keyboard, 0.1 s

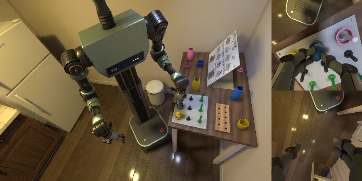R -327 837 266, 0 100 0, 100 0 8, 72, tips 0 -45 146, 12 44 146, -12 44 146. L 136 906 544, 0 100 0, 74 0 67, 12, tips 0 16 145, 12 -11 146, -12 -13 147. Base. Camera 994, -18 77 61, 97 23 0

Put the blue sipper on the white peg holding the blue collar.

L> f3 x12
